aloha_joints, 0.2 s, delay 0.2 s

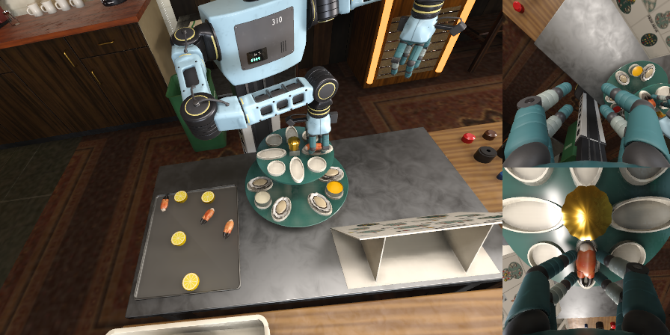R joints 77 16 -85 100 -102 93 106, 403 15 234, 0 0 -100, -92 38 0, 22, tips 19 -19 131, 19 20 131, -19 19 131, -19 -20 131. L joints 105 71 -84 116 -76 106 -17, 402 295 402, 0 -1 -100, 44 -90 0, 41, tips 18 29 131, 19 -28 132, -19 -28 131, -19 29 131. Torso joints 811. Base. Camera 864 -310 824, -63 14 -77, 39 91 -15
[1.833, 1.240, -1.460, 2.016, -1.328, 1.853, -0.297, 0.36, 0.018, 0.029, 0.131, 0.019, -0.028, 0.132, -0.019, -0.028, 0.131, -0.019, 0.029, 0.131, 1.352, 0.282, -1.485, 1.746, -1.776, 1.629, 1.843, 0.20, 0.019, -0.019, 0.131, 0.019, 0.020, 0.131, -0.019, 0.019, 0.131, -0.019, -0.020, 0.131, 0.811, 0.000, 0.000, 0.000]

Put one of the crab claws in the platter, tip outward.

[1.833, 1.240, -1.460, 2.016, -1.328, 1.854, -0.297, 0.37, 0.018, 0.029, 0.131, 0.019, -0.028, 0.132, -0.019, -0.028, 0.131, -0.019, 0.028, 0.131, 1.351, 0.281, -1.488, 1.747, -1.778, 1.629, 1.845, 0.38, 0.019, -0.029, 0.131, 0.019, 0.030, 0.131, -0.019, 0.034, 0.131, -0.019, -0.030, 0.131, 0.811, 0.000, 0.000, 0.000]
